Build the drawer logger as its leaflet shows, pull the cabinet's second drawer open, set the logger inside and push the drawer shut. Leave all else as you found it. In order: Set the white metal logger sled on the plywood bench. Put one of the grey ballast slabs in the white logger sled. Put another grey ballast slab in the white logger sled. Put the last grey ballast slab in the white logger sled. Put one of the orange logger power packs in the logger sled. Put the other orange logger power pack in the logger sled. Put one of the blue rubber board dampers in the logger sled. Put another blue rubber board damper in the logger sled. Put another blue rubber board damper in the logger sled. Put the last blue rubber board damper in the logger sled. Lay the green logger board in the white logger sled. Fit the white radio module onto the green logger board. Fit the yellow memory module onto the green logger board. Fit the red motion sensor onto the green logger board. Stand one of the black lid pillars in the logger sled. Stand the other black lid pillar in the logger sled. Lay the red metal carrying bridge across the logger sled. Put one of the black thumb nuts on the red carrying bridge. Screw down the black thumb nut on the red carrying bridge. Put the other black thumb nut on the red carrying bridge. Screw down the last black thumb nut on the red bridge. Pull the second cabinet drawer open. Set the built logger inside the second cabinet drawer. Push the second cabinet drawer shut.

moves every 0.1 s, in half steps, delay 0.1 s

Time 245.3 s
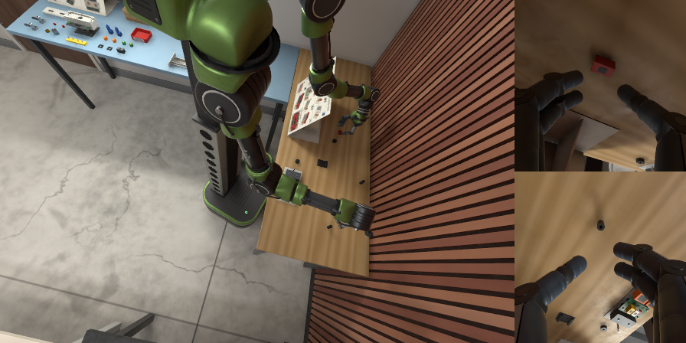C566 R624723294500600500409500460027t500477645i512522647m488522647e528672320 L661757437472596502521508403035t500527646i512474647m488475647e595668436

L496532500
L495522499
hold
hold
Lt500496500i500504500m500504500
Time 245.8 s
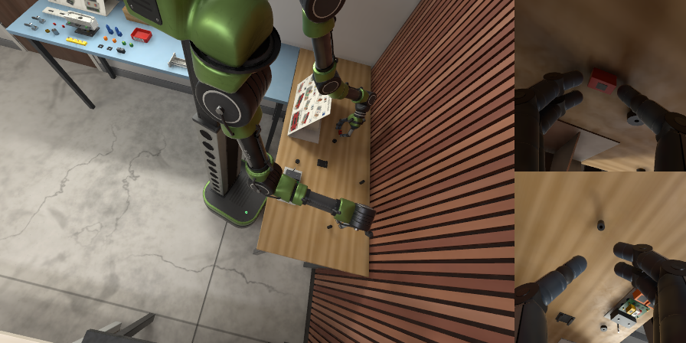C566 R624723294500600500408500460027t500477645i512522647m488522647e528672320 L661762437472596502521508403035t500527646i512474647m488475647e598667437

Lt500495500i500505500m500505500
Lt500495500i500505500m500505500
Lt500495500i500505500m500505500
Lt500495500i500505500m500505500
Lt500499500i500501500m500501500
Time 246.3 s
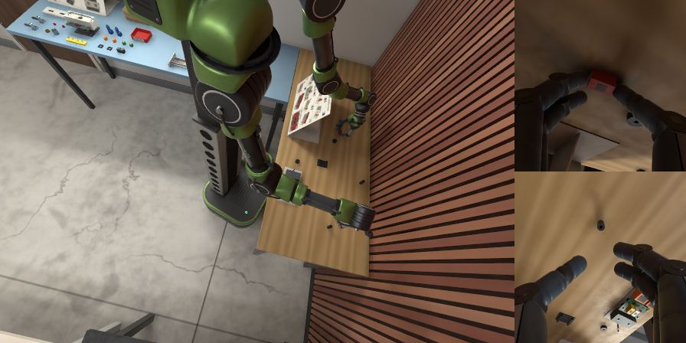C566 R624723294500600500408500460027t500477645i512522647m488522647e528672320 L661763437472596502521508403023t500520646i512480647m488481647e598667436

Lt500493497i500506498m500505498
Lt500486494i500511496m500510496
Lt500484493i500514495m500512496
Li500515494m500509497
Li500519493
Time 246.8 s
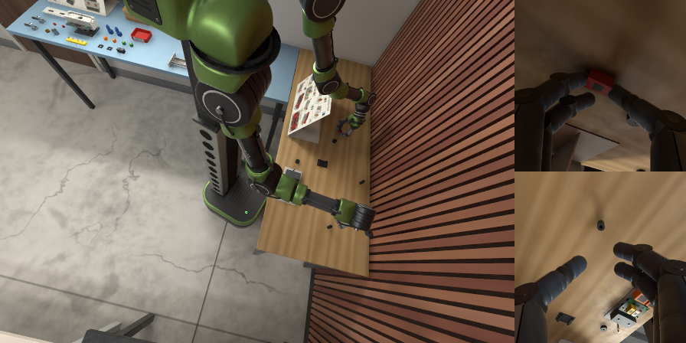C566 R624723294500600500408500460027t500477645i512522647m488522647e528672320 L661763437472596502521508403014t500515643i512479647m488490644e598667436

Lt500489496
Lt500490497
hold
Lt500491498i500518494m500499501
L497492499t500492498i500516495m500498501
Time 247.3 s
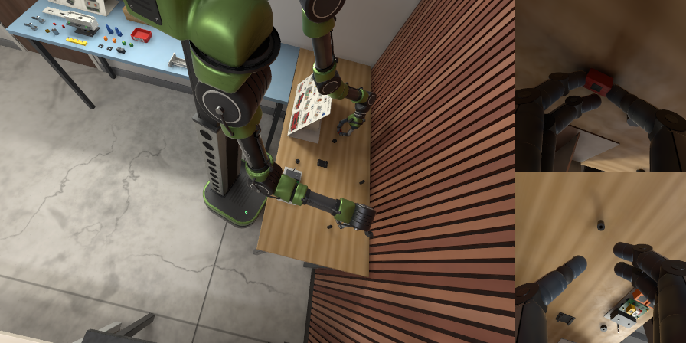C566 R624723294500600500408500460027t500477645i512522647m488522647e528672320 L661763437472596502521508403011t500515644i512479647m488495642e598667436

L497482499t500493497i500514495
L497470499t500494498i500513496m500497501
L497460499t500495498i500512496m500497501
L496462498t500496499i500513496m500497501
Li500514496
